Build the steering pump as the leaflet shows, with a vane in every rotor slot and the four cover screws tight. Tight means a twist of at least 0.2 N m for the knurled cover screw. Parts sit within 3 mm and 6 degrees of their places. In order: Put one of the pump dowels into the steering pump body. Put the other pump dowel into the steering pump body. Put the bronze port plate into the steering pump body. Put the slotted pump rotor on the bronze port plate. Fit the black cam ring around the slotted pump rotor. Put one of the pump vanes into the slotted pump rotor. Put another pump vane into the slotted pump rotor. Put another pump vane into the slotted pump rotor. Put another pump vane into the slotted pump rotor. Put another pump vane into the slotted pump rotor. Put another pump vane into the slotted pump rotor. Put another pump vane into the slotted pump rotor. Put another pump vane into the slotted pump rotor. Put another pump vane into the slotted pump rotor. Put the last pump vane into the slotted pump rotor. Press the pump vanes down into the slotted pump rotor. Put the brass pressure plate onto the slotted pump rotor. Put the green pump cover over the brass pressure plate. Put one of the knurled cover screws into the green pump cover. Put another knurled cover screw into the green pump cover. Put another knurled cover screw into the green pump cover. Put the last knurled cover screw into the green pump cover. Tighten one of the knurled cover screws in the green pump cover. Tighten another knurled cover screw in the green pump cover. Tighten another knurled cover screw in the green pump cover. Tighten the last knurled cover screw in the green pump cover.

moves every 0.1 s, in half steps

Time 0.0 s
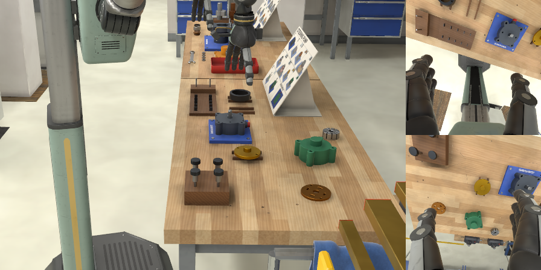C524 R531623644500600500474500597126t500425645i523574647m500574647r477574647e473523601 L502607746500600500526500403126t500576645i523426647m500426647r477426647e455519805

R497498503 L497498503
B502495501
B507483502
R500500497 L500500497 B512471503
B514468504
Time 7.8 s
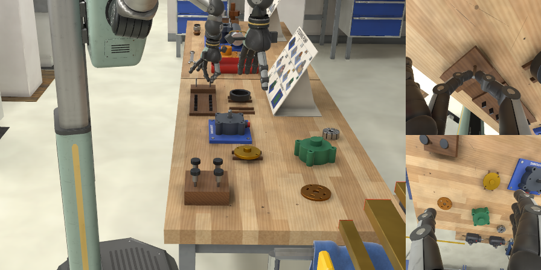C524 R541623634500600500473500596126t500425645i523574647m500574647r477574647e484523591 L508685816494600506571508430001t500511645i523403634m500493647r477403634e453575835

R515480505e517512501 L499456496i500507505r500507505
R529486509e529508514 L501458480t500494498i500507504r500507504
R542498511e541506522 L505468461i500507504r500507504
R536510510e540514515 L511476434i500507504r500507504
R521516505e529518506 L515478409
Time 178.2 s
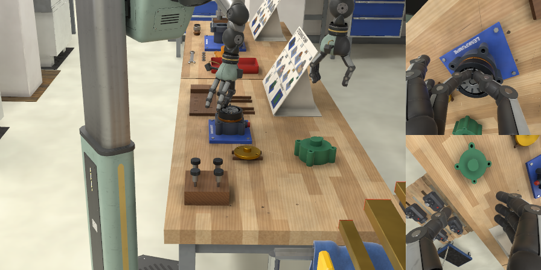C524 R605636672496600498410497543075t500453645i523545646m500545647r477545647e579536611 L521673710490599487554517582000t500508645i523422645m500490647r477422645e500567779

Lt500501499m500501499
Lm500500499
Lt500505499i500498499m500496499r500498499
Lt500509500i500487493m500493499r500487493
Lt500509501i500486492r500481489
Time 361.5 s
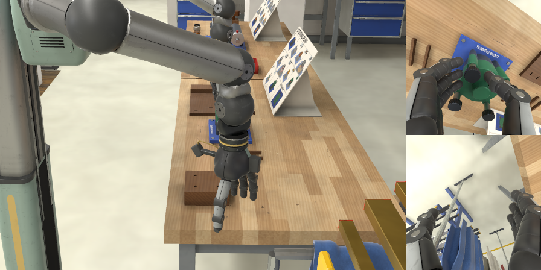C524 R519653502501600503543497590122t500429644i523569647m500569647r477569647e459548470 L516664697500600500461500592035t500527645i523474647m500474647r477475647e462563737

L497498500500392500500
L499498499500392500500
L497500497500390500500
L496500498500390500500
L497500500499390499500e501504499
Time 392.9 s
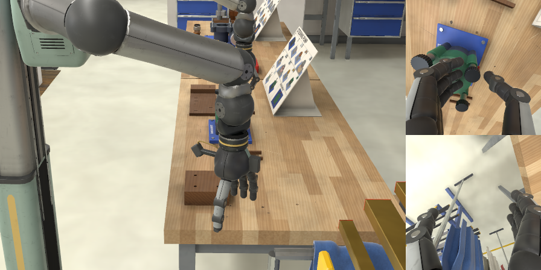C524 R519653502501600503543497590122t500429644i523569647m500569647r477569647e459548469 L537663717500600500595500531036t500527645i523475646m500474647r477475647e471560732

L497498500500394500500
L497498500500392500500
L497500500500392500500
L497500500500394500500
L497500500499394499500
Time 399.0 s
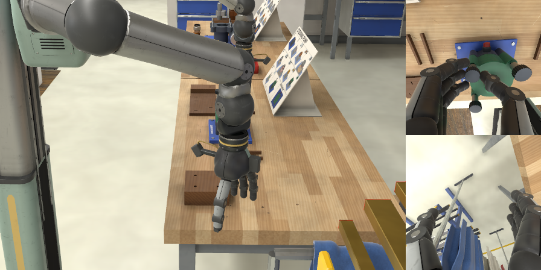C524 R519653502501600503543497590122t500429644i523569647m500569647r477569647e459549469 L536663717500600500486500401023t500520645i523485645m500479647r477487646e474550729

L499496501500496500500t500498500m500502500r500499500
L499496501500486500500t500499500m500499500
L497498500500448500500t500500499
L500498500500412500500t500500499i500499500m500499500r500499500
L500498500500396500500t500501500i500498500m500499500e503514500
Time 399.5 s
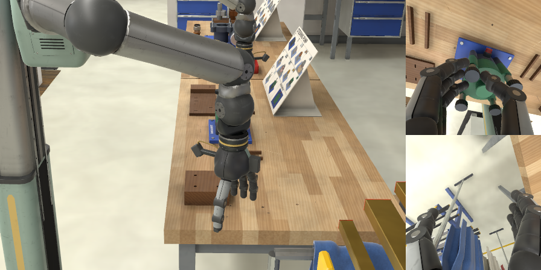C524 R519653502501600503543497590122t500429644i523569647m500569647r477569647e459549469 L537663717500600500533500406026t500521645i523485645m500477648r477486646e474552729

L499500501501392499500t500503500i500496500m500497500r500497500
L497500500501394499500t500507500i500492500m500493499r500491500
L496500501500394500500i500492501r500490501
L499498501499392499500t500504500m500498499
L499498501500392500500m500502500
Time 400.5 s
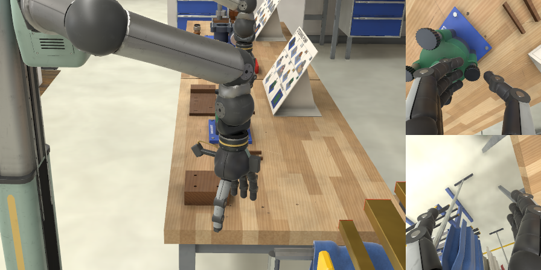C524 R519653502501600503543497590122t500429644i523569647m500569647r477569647e459549469 L537663717500600500569500573035t500527645i523475646m500474647r477475647e471560732

L496498501500392500500
L497498500500392500500
L497498500500392500500
L496500498500394500500e500508497
L496500501500394500500
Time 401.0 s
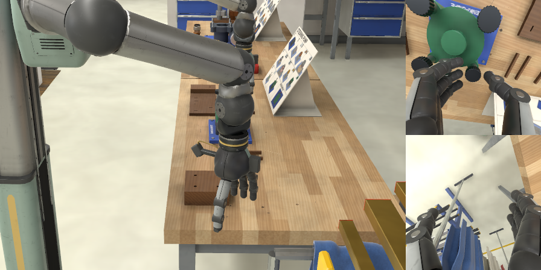C524 R519653502501600503543497590122t500429644i523569647m500569647r477569647e459549469 L537663717500600500474500596035t500527645i523475646m500474647r477475647e470564732

L497498500500394500500
L496498501500394500500
L496498501500392500500
L497498500500392500500
L497498497500392500500e502506496
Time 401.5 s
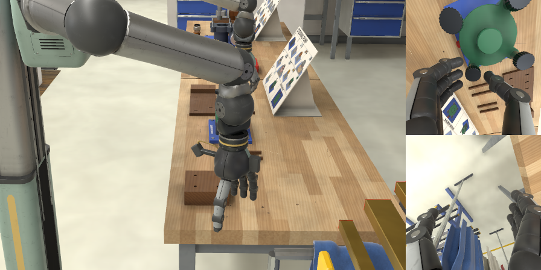C524 R519653502501600503543497590122t500429644i523569647m500569647r477569647e459549469 L536663717500600500407500538035t500527645i523475646m500474647r477475647e469568732

L497498497500394500500
L499498499501394499500e504498496
L497500497501392499500
L499498499499392499500
L497498500499400499500
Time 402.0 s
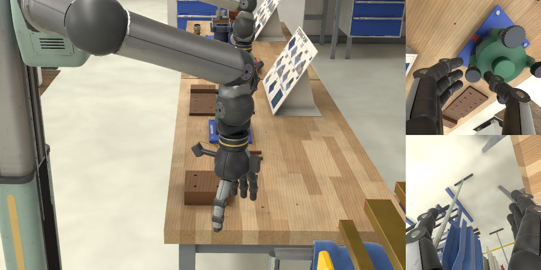C524 R519653502501600503543497590122t500429644i523569647m500569647r477569647e459548469 L536663717500600500426500433035t500527645i523475646m500474647r477475647e468569732

L497498500500438500500
L497498500500480500500
hold
L499498499500500500500
hold
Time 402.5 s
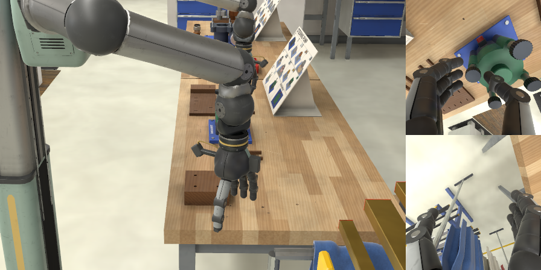C524 R519653502501600503543497590122t500429644i523569647m500569647r477569647e459548469 L536663717500600500439500421035t500527645i523475646m500474647r477475647e468570732

L497498500t500497499i500501500m500502499r500502500
Lt500494499i500504500m500506499r500505500
Lt500494500m500505500
Lt500495500i500504500m500504500r500505500
Lt500495500i500504500m500504500r500505500
Lt500499500i500504500m500499500r500505500
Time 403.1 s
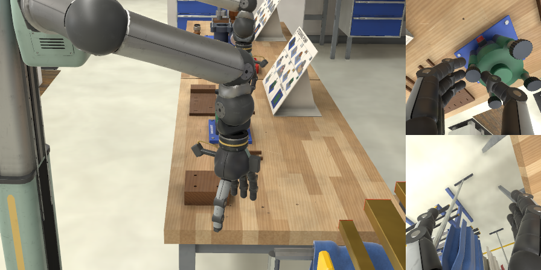C524 R519653502501600503543497590122t500429644i523569647m500569647r477569647e459548469 L536663717500600500439500421025t500521645i523479646m500479647r477481647e468570732

L497500500t500501500i500504500r500503500
L497504500t500493498i500502499m500504499r500502499
L499508501500508500500t500480492i500507497m500511497r500507497
L499504501500544500500t500471485i500512495m500517494r500513494e507490496
L498502504500584500500t500472486i500511496m500517494
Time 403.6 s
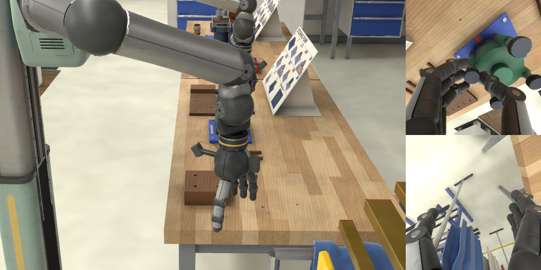C524 R519653502501600503543497590122t500429644i523569647m500569647r477569647e459549469 L536664716500600500428500430021t500517644i523488644m500478646r477490644e469570732

L500500506501604499500t500475488m500519494r500507498
L503500506501608499500t500478490i500502500m500519494r500502500
L504500507500606500500t500481491i500499501m500519494r500499501
L505500506500606500500t500484493i500497502m500518495r500497502
L505500503500608500500t500485494i500497502m500516496r500496502e513484494
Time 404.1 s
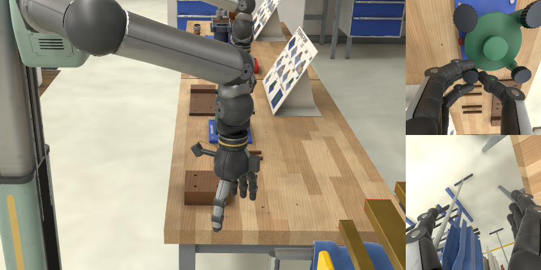C524 R519653502501600503543497590122t500429644i523569647m500569647r477569647e459549470 L535664717500600500403500522021t500516644i523493643m500477647r477495642e469567732

L507500502500608500500t500487495i500497501m500515496
L507500502500608500500t500488495i500497501r500497501
L506500500499606499500t500489496i500497501m500513497r500497501
L504500499500608500500
L503500497500608500500t500489496i500498500e512484492
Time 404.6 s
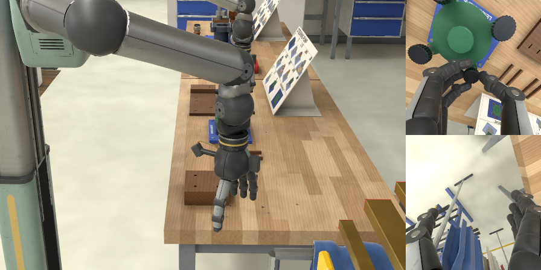C524 R519653502501600503543497590122t500429644i523569647m500569647r477569647e459549470 L536664718500600500467500594022t500517644i523489644m500478647r477491644e470564732

L504500496500608500500
L504500496500608500500
L502500496500608500500
L502500496499600499500
L500500494499562499500t500487495i500501500m500514496r500501500
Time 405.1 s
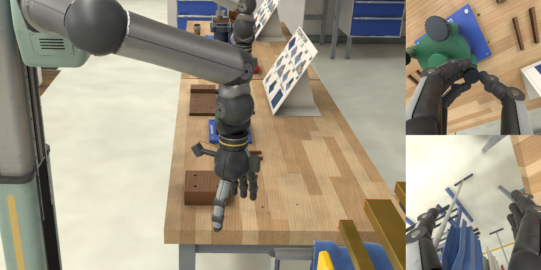C524 R519653502501600503543497590122t500429644i523569647m500569647r477569647e459549470 L537664718500600500561500579022t500517644i523488644m500478647r477490644e471560731

L499500496500522500500e509490492
hold
hold
Lt500485494i500502499m500516495r500502499
Lt500475488i500508497m500522492r500507497
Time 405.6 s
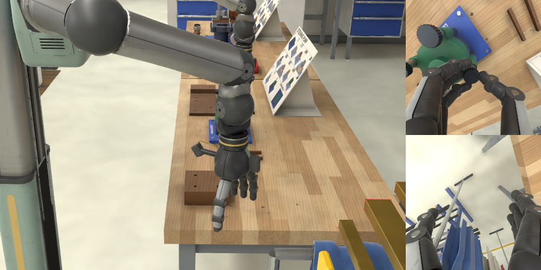C524 R519653502501600503543497590122t500429644i523569647m500569647r477569647e459548469 L537664718500600500568500573022t500517644i523490644m500478647r477492644e472558731

L497500494500510500500t500471484i500510496m500524491r500509496
L499500493500548500500t500471484m500525491r500508497
L498500491500588500500i500505498m500527490
L496500490500606500500t500473485i500502500
L495500488500610500500
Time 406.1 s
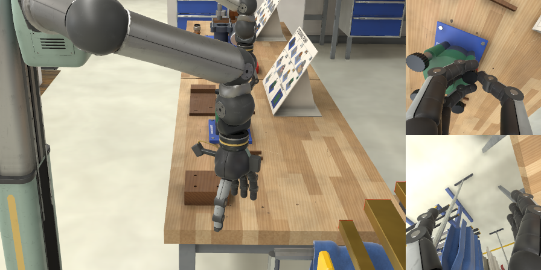C524 R519653502501600502543497590122t500429644i523569647m500569647r477569647e459548469 L538664717499600500598501518021t500514643i523499640m500476647r477501640e473557730

L493500490500610500500
L492500491499612499500e508482490
L490500495499612499500i500501500m500530489r500501500e506486495
L492500497500604500500e507496496
L493500501501566499500e503502497
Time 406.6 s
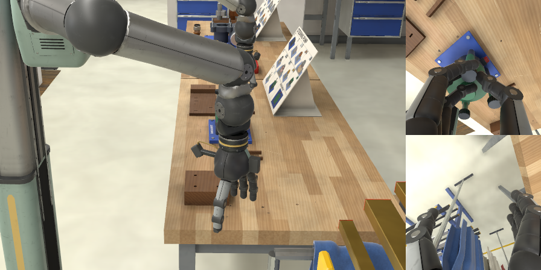C524 R519653501501600503543497590122t500429644i523569647m500569647r477569647e458549469 L537664715500600500571500430020t500513643i523500641m500475648r477502640e474553729

Lt500475486m500532487
hold
L494500505500504500500
hold
hold
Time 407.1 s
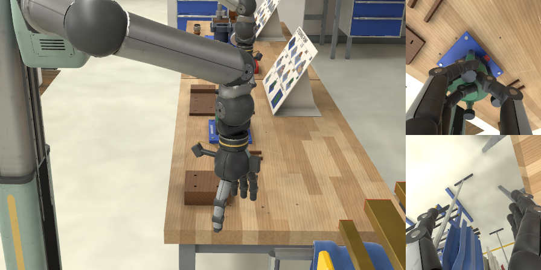C524 R519653501501600503543497590122t500429644i523569647m500569647r477569647e458549469 L537664715500600500568500427021t500513643i523500641m500475648r477502640e474553729

L499498501500500500500
hold
Lt500476488m500534487r500501500
hold
L497498500500500500500
Lt500476487i500501499m500535485
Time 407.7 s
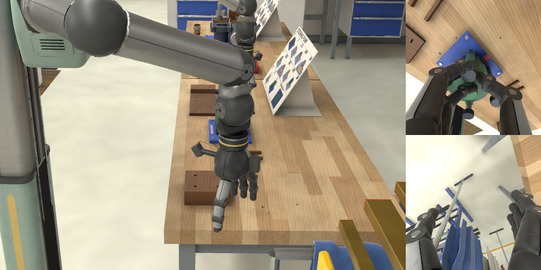C524 R519653502501600503543497590122t500429644i523569647m500569647r477569647e459549469 L537664715499600500569501428021t500512643i523500641m500474648r477503640e475553728

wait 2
Lt500477488i500501500m500532488
Lt500489495m500517495
Lt500501500i500499500m500501500
Lm500499500r500499500
Li500498500
Lt500500499r500498501
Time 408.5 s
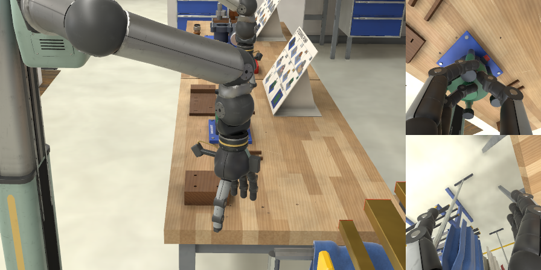C524 R519653502501600503543497590122t500429644i523569647m500569647r477569647e459549469 L537664715499600500569501427025t500514644i523499640m500472648r477502640e475553728

Lt500501500i500497501m500499500r500497501
Lt500505500i500492502m500496500r500492502
Lt500511501i500483505m500493499r500481504
Lt500515501i500479505m500493499r500477505
Lt500511501i500482504m500497499r500480504
Li500488502m500500499r500487502
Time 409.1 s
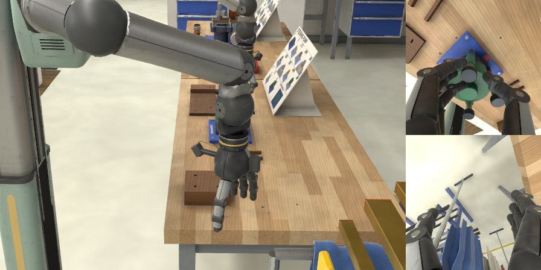C524 R519653502501600503543497590122t500429644i523569647m500569647r477569647e459549469 L537664715499600500569501427044t500527645i523479645m500465648r477479646e475553728

Lm500502499
L496498501500474497500m500503499
L493498504500430497500t500501500i500498500r500498500
L493492507500400500500m500503500
L496480504500390500500m500503500
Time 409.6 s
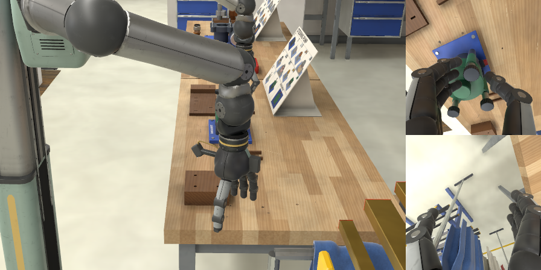C524 R519653502501600503543497590122t500429644i523569647m500569647r477569647e459549469 L537663716500600500594500465044t500529645i523472646m500468646r477472646e473555730

L497474500500390500500m500504500
L497470500500390500500e498500504
L496478493500390500500e500502500
L498488486500390500500e504508496
L497496476499388501500
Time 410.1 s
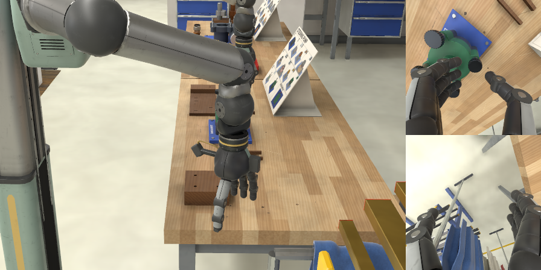C524 R519653502501600503543497590122t500429644i523569647m500569647r477569647e459549469 L537658715500600500584500555040t500529645i523472646m500472646r477472646e471557732

L499496463500388500500
L497496455500388500500
L497496449500388500500
L498496450500390500500e518510484
L500496455500390500500
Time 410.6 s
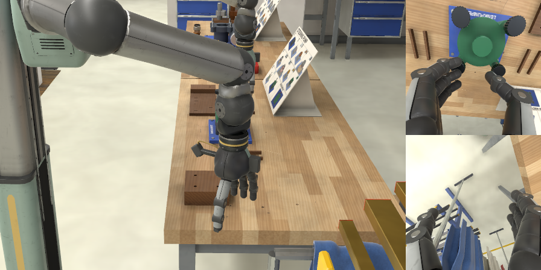C524 R519653502501600503543497590122t500429644i523569647m500569647r477569647e459549469 L537657703500600500482500598040t500529645i523472646m500472646r477472646e473561730

L498496464499390501500e516500485
L497498473497390500500e516490488
L498504486499388499500e513494491
L497516494500388500500e506510492
L497524500500388500500e506524492
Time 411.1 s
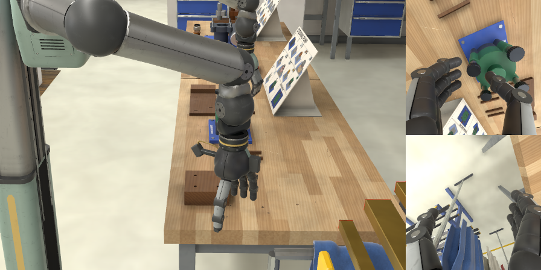C524 R519653502501600503543497590122t500429644i523569647m500569647r477569647e459549469 L537658696500600500406500533040t500529645i523472646m500472646r477472646e475561728

L499526501500390500500e506528492
L497520500500390500500e505524493
L497508500500390500500e502520496
L497500500499418499500e497514500
L496500501500464497500
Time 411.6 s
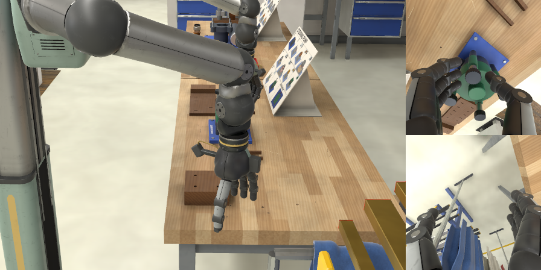C524 R519653502501600503543497590122t500429644i523569647m500569647r477569647e459549469 L537663696500600500416500445040t500529645i523472646m500472646r477472646e475567727

L497498500501492499500
L497498500500500500500
hold
Lt500496500i500503500m500504500r500503500
Lt500493500i500507500m500507500r500507500
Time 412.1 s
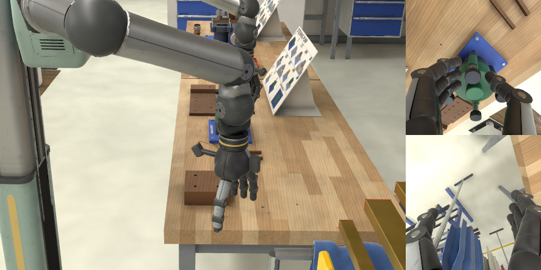C524 R519653502501600503543497590122t500429644i523569647m500569647r477569647e459549469 L537663696500600500421500438039t500529645i523473646m500473646r477473646e475567727

Lt500490500i500510500m500510500r500510500
Lt500499500i500500501m500501500r500500501
Lt500490497i500504499m500505499r500504499
Lt500479491i500509496m500511496r500510496
Lt500468484i500518494m500519494r500518494
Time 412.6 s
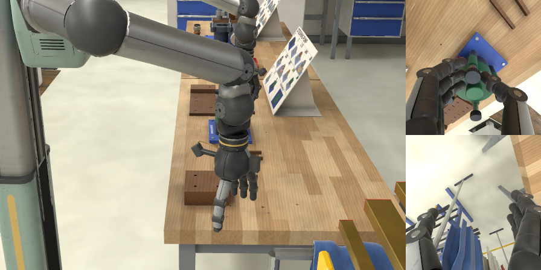C524 R519653502501600503543497590122t500429644i523569647m500569647r477569647e459549469 L536663696500600500421500439023t500519644i523482645m500479646r477482645e475567727

Lt500470484i500515495m500519493r500515495
L503498503500528500500t500472485i500510497m500522492
L503498506500572500500t500474487m500525492r500505499
L505498506500600500500t500478489i500500501m500524492r500500501e510482493
L505498506499608499500t500481491i500498502m500521494r500498502
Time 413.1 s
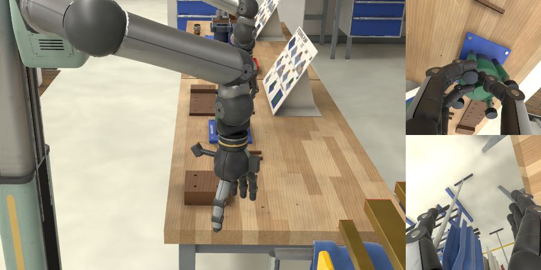C524 R519653502501600503543497590122t500429644i523569647m500569647r477569647e459549469 L536663696500600500402500480021t500515643i523496641m500477647r477497641e475565727

L505498503499608499500t500483493i500496502m500518495r500496502
L507498502500610500500t500485494i500496502m500516496r500496502
L507498502500610500500t500488495i500496501m500515496r500496501
L506498500500610500500t500489496i500496502m500516496r500496502e509482492
L504498499500608500500t500490496i500496501m500515496r500496501
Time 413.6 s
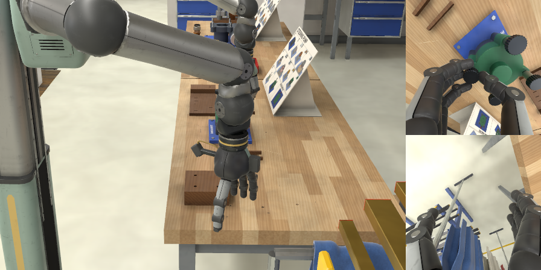C524 R519653502501600503543497590122t500429644i523569647m500569647r477569647e459549470 L536663697500600500432500574022t500517644i523491643m500478647r477491644e476561727

L504498499500608500500m500514496
L503500497499610499500m500513496e509482492
L503500497499612499500
L503498497500610500500t500488495m500514496
L502500496500610500500t500487495i500501500r500501500
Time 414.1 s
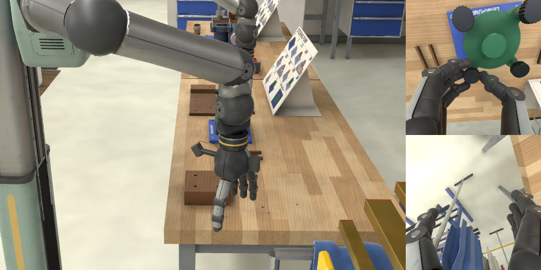C524 R519653502501600503543497590122t500429644i523569647m500569647r477569647e459549469 L537663697500600500528500596022t500518644i523488644m500478647r477488644e478557726

L500500497500610500500t500486495i500502500m500515496r500502500e515482489
L499498496500610500500
L499500496499612499500m500516496
L497500494499610499500
L496498496501610499500t500490496i500499500m500513496r500499500
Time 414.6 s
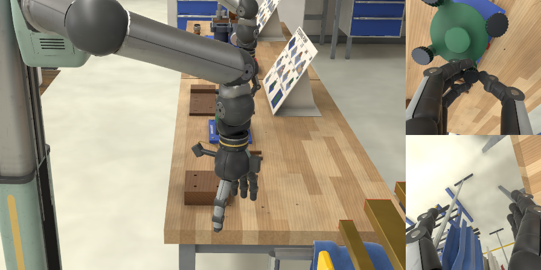C524 R519653502501600503543497590122t500429644i523569647m500569647r477569647e459549469 L538663697500600500597500525022t500517644i523490644m500478648r477490644e479552724

L496498496501610499500t500492497i500498500r500498500
L496498498500610500500t500493498i500497501m500512497r500497501e503504497
L496500498500610500500t500494498m500511497
L496500501500608500500t500493498m500513496e503508497
L496500501500610500500
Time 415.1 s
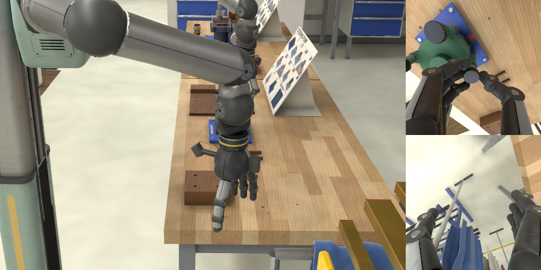C524 R519653502501600503543497590122t500429644i523569647m500569647r477569647e458549469 L537663696500600500571500430022t500518645i523487645m500478647r477488645e480551723

L496500501500610500500e501504501
L496498501500608500500r500499500
L497500503500606500500t500493497i500499500
L497500503500608500500
L497498503500580500500m500511497
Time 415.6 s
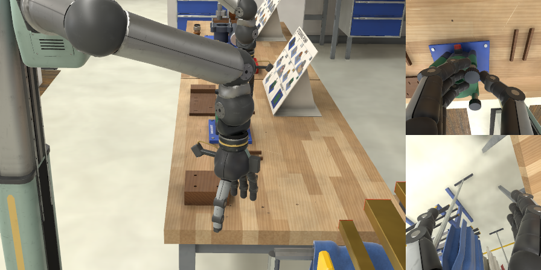C524 R519653502501600503543497590122t500429644i523569647m500569647r477569647e459549469 L537663696500600500476500403022t500519645i523487645m500479647r477487645e480549723

L500500503499536499500t500491497m500512497r500501500
Lt500488496i500502499m500513496r500502499
Lt500487495
Lt500488495
L500498503500496500500t500494498i500500501m500506498
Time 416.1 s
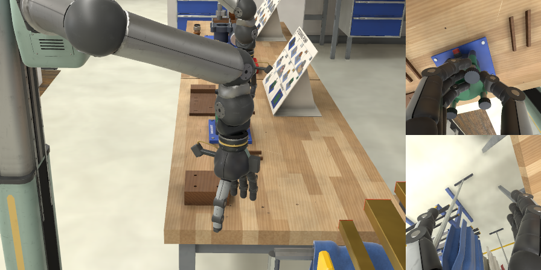C524 R519653502501600503543497590122t500429644i523569647m500569647r477569647e459549469 L536663696500600500461500408022t500518645i523488644m500479647r477488644e480549723

L500498503500492500500t500501500i500499501m500501500r500499501
L500498503500464500500i500498501m500499500r500498501
L500498503500422500500t500501500i500498500
L499500501500398500500i500497500m500499500r500498500
L497500500500392500500t500501500i500497500m500498500r500497500
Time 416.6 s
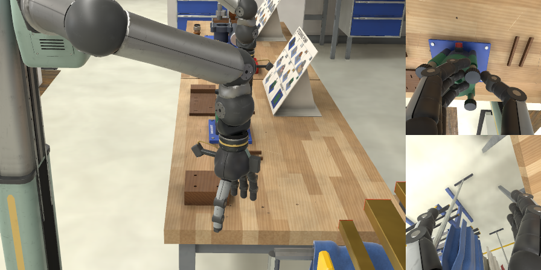C524 R519653502501600503543497590122t500429644i523569647m500569647r477569647e459549469 L537663696500600500511500401026t500521645i523486645m500477647r477487645e480552724

L499500501500392500500t500505500i500494500m500495500r500493500
L499498501500392500500t500507500i500492501r500491501e500514500
L499498501500392500500i500492501m500498499r500491501
L499498501500392500500t500503500m500500499r500494501
L497498503500390500500
